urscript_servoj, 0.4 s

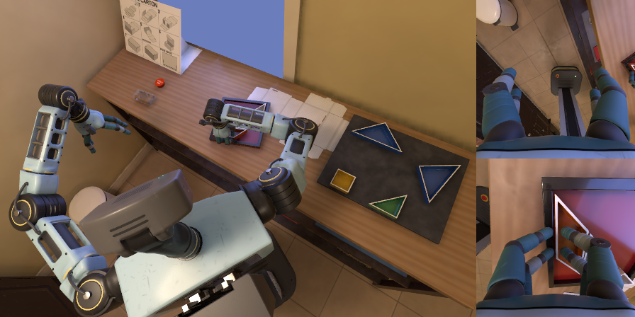R joints 45 47 -52 106 -123 99 -92, 468 -229 37, 7 -6 -100, 74 -67 9, 10, tips 19 -11 129, 19 15 130, -19 15 131, -19 -11 129. L joints 97 25 -76 68 -91 109 -47, 559 149 269, 0 0 -100, 0 -100 0, 112, tips 19 66 131, 19 -66 131, -19 -66 131, -19 66 131. Torso joints 687. Base. Camera -87 -140 963, 43 -8 -90, -47 -87 -15
servoj([0.7829, 0.8159, -0.9124, 1.8535, -2.1475, 1.7227, -1.6002]) # right
rq_move(232) # right
set_thumb([0.019, -0.011, 0.129]) # right
set_index([0.019, 0.015, 0.130]) # right
set_middle([-0.019, 0.015, 0.131]) # right
set_ring([-0.019, -0.011, 0.129]) # right
servoj([1.6945, 0.4355, -1.3185, 1.1787, -1.5826, 1.8946, -0.8151]) # left
rq_move(0) # left
set_thumb([0.019, 0.066, 0.131]) # left
set_index([0.019, -0.066, 0.131]) # left
set_middle([-0.019, -0.066, 0.131]) # left
set_ring([-0.019, 0.066, 0.131]) # left
set_torso([0.687])
set_base([0.000, 0.000, 0.0000])

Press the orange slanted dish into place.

servoj([0.7790, 0.8166, -0.9153, 1.8533, -2.1497, 1.7189, -1.5999]) # right
rq_move(240) # right
set_index([0.019, 0.008, 0.128]) # right
set_middle([-0.019, 0.007, 0.128]) # right
set_ring([-0.019, -0.008, 0.128]) # right
servoj([1.6951, 0.4342, -1.3187, 1.1760, -1.5828, 1.8948, -0.8163]) # left
set_base([0.000, 0.000, 0.0004])
